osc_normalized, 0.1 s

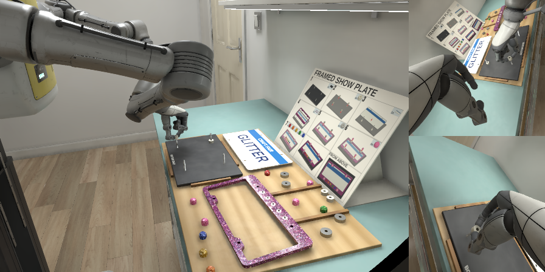R 451 181 62, 0 0 -100, 76 65 1, 3, tips 18 39 122, 18 67 124, 7 49 68, -11 46 60. L 430 387 212, 0 0 -100, -71 70 0, 14, tips 16 -29 122, 18 -72 123, 7 -47 80, -11 -43 72. Base. Camera 364 -862 500, 17 91 -39, 98 -21 -7

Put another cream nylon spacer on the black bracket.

[0.000, 0.001, -0.010, 0.000, 0.000, 0.000, 1.00, 0.000, 0.000, 0.000, 0.000, 0.000, 0.000, 0.000, 0.000, 0.000, 0.000, 0.000, 0.000, 0.000, 0.000, 0.000, 0.000, 0.000, 0.000, 0.72, 0.000, 0.000, 0.000, 0.000, 0.000, 0.000, 0.000, 0.000, 0.000, 0.000, 0.000, 0.000, 0.000, 0.000, 0.000]
